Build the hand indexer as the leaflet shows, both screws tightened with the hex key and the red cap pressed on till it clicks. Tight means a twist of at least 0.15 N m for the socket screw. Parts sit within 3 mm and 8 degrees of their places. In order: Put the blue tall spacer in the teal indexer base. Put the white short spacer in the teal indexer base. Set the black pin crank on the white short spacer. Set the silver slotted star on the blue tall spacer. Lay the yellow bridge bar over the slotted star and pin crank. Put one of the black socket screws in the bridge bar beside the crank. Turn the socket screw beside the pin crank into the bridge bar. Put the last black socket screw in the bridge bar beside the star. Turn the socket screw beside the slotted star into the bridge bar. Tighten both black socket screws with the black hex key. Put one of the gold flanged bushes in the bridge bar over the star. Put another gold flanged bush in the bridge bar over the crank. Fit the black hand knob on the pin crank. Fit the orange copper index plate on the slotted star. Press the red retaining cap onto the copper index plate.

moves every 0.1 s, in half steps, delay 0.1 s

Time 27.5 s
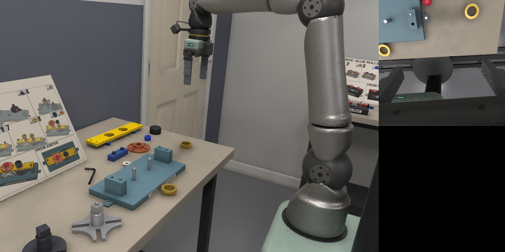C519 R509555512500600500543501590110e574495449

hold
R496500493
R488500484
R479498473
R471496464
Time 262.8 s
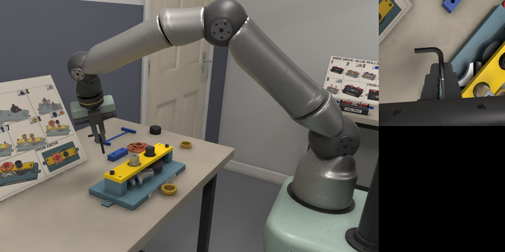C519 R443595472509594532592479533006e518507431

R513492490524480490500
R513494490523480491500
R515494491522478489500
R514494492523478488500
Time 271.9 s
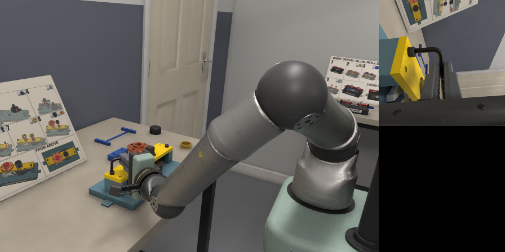C519 R462598451443500582501400500006e539528366

hold
hold
hold
hold
R499504498
hold
hold
R500502500
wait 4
R501504497
hold
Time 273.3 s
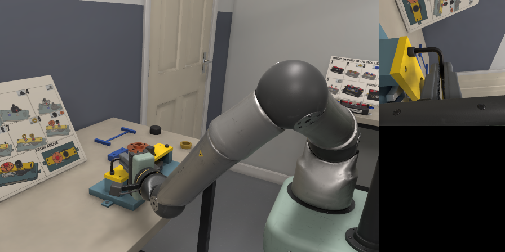C519 R462598451442500582500400500006e539527366

R499502498
R499502498
hold
hold
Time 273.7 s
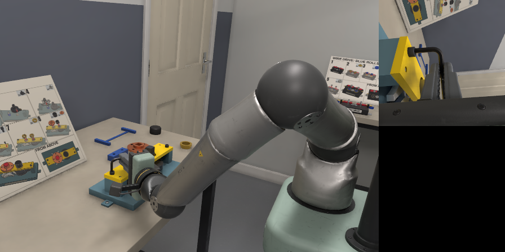C519 R462598451443500582500400500006e539527366

R501504497
hold
hold
R499502498
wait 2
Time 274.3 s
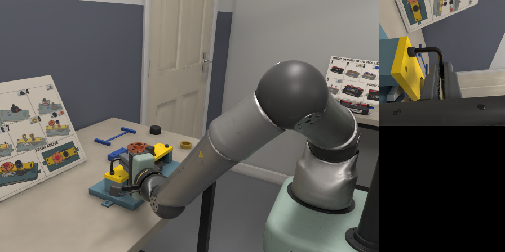C519 R462598451443500582501400500006e539528366

hold
R499504498
hold
hold
hold
R499502498
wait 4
R502504499
hold
hold
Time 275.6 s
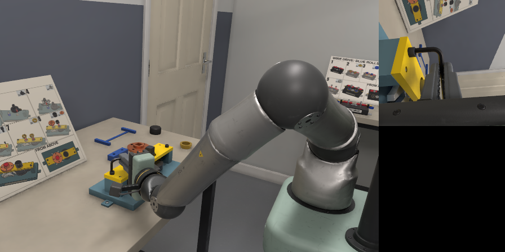C519 R462598451442500582501400500006e539528366

hold
hold
R502502499
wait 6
R502504499
hold
